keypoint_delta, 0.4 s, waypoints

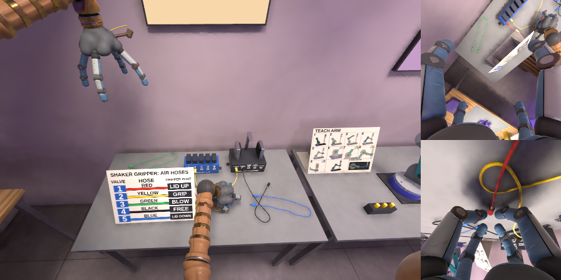R 122 925 490, 49 82 29, 14 -40 90, 30, tips 0 -24 179, 25 0 179, 0 25 179, -25 0 178. L -359 306 633, 0 100 0, 100 0 4, 195, tips 0 110 179, 110 0 179, 0 -110 179, -110 0 179. Base. Camera 963, 0 70 72, 100 0 0

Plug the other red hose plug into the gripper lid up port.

R497510498500499502500498502t500500500i500500500m500500500r500500500 L500500500500501500500500500 B500500500
